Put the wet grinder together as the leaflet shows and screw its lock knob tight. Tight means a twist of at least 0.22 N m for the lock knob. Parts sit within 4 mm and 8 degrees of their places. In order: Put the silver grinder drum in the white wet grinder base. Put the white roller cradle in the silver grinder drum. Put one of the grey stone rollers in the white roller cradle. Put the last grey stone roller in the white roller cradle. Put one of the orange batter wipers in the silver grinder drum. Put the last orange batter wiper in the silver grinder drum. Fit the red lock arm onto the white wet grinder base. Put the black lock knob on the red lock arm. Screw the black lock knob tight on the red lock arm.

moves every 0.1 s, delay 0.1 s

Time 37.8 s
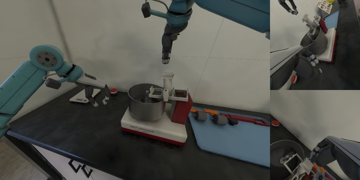C530 R539519345501600500527500596000t516541622i521554624m504557624e583504284 L466562329500600500416500446021t515471624i521435625m505435625e400557284 E500529

Rt500502502i500497501m500496501
Rt500504500i500496500m500495500
R500501500500501499500t500495500i500506500m500505500
R498504499499506495500t500488500i500513500m500512500
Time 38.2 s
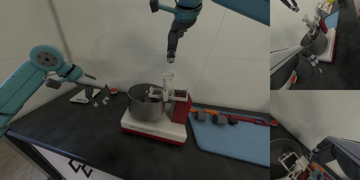C530 R540519345501600499527500596000t515540625i521552626m504553626e586503283 L466562329500600500416499446021t515471624i521435625m505435625e400557284 E500529

R493508500498510492500t500483500i500514499m500513499e479491500
R491509500498510491500t500482500i500519500m500517500e477488498
R494507500499508492500t500487500i500514500m500514500e479490497
R496506500499507494500t500492500e482493498
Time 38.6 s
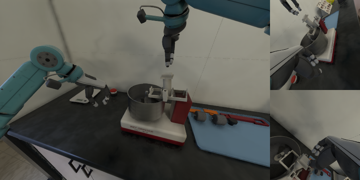C530 R537523345511599496538499592034t515522625i521571625m504571625e579501283 L466563329500600500416499446021t515471624i521435625m505435625e400557284 E500529

R497505501499506496500e486496498
R497503500499503497500
R498502499
R500500499500501499500
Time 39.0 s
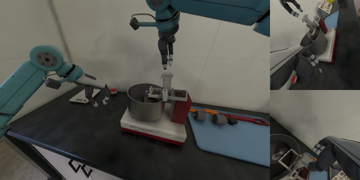C530 R536524345517598494544498590046t515516625i521577625m504578625e573498282 L466562329500600500416499446021t515471624i521435625m505435625e400557284 E500529

hold
hold
R501510500
R502519499
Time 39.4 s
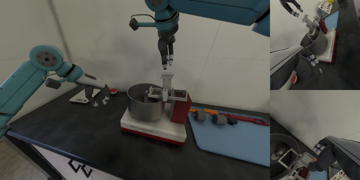C530 R536524345517598494545497589046t515516625i521577625m504578625e572498282 L466562329500600500416499446021t515471624i521435625m505435625e399557284 E500529

R504519498500501501500
R503514498
R502509499
R501506499
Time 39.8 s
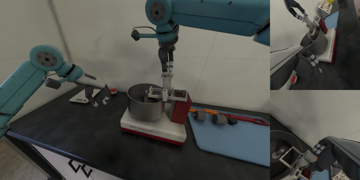C530 R537532344516598494546498589046t515516625i521577625m504578625e576501284 L466562329500600500416499446021t515471624i521435625m505435625e399557284 E500529

R501504500
hold
R500500500
hold
Rt500504500i500497500m500497500
Rt500507500i500495500m500495500
